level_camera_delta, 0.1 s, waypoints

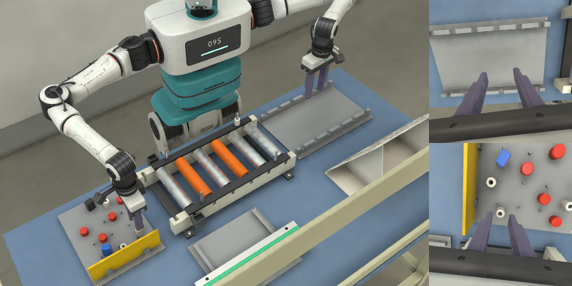R -263 1180 769, 0 100 0, -55 0 84, 32. L 326 1089 1239, 0 100 0, -79 0 -62, 52. Base. Camera 1248, -2 74 68, 100 2 0

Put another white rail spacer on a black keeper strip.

R501515500500499501500 L500500501500500501499 B500500501
